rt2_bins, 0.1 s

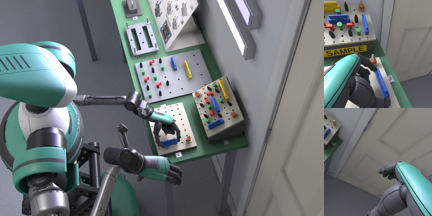R 350 -225 341, 0 0 -100, 100 0 0, 96, tips 15 -12 123, 21 106 124, 4 106 125, -13 107 122, -28 104 102. L 414 58 38, 7 -62 -78, -99 -12 0, 41, tips 15 -9 125, 15 -85 126, 6 -45 63, -10 -43 56, -22 -42 51. Base. Camera 336 -831 1652, 4 55 -84, 99 -14 -4

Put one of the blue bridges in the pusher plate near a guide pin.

0 128 128 128 128 128 128 0 128 128 128 128 128 128 128 128 128 128 128 128 128 128 128 127 128 126 128 128 128 186 128 128 128 128 128 128 128 128 128 128 128 128 128 128 128 128 128 128
